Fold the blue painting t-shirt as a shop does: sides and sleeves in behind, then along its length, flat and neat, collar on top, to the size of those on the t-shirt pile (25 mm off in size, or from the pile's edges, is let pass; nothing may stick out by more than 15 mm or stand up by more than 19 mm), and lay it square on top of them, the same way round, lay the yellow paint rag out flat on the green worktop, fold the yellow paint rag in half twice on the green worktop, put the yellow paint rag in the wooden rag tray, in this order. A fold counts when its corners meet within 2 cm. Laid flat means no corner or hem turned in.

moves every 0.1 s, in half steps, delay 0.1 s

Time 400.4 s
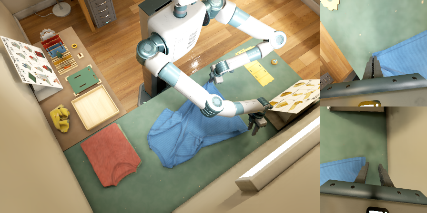C569 R653845338511594467528465411037e564753344 L597857436496599516522517404003e672763457

R438430522514486506500
R434436523513486505500
R424452521511484506500
R419464521511482506500
R410478521510482507500
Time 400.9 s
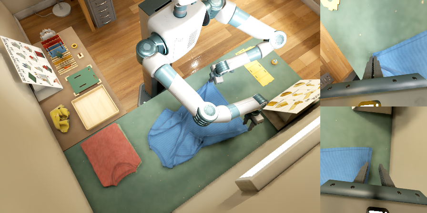C569 R639831342511596476540474412040e552745331 L597857436496599517522517404003e672763457

R406486519510482507500e438482451
R403488519507482507500
R400490519507482507504
R399490520507482507500
R397490519507482507497
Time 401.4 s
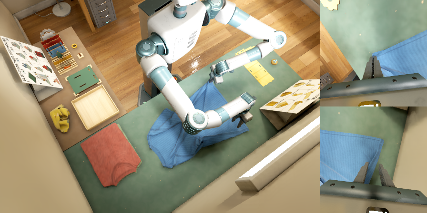C569 R620829346510598482552480417044e538741320 L597857436496599517522517404003e672763457

R400490519510480507500
R402490518510480507500
R403490516510482507500
R402492518507482507500e433490472
R403492519507482507500
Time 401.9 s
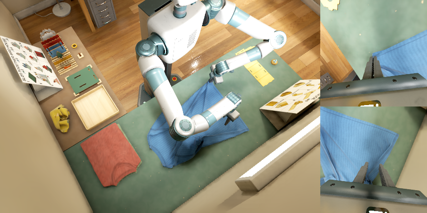C569 R599826350507599489564487424042e522740313 L597857436496599517522517404003e672763457

R403490519507482507505
R405488518507482507500
R406488517507482507497
R405490515507482507500
R403490516507482507500
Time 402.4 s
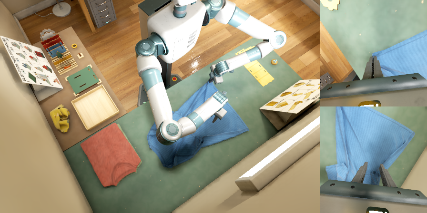C569 R579825353504600495574493433044e507738308 L597857436496599517522517404003e672763457

R403490516507482507500e426490485
R409490517508482506500
R436492513505488506500
hold
R490498504
